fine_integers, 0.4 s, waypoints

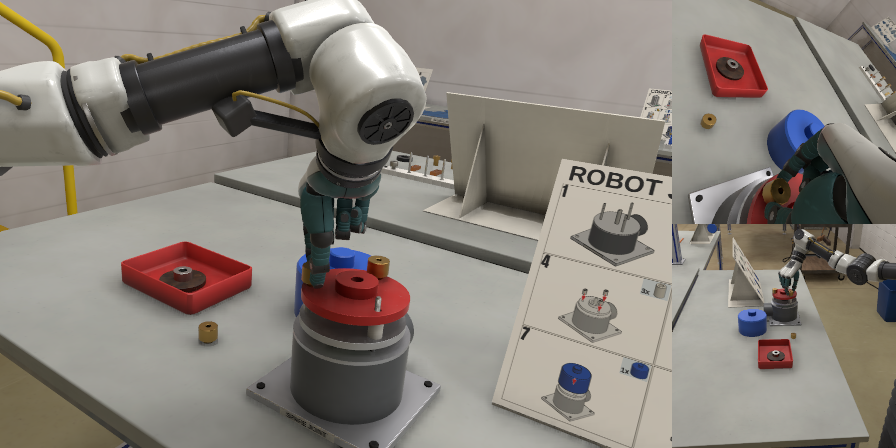R 497 -587 153, -1 0 -100, 71 71 0, 10, tips 15 29 124, 15 64 125, 7 44 67, -10 40 60, -21 40 54. Base. Camera 80 -902 387, 77 54 -33, 60 -80 8
49668,-58731,15325,-11978,-28966,-22,961,1494,2929,12391,1511,6369,12523,665,4411,6748,-967,4009,5985,-2087,3993,5422,0,0,0

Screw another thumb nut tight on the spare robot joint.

49516,-58663,15326,-16601,-26649,39,0,1634,3705,12202,1611,5561,12309,666,4414,6400,-971,4063,5805,-2085,4050,5223,-6,3,-1
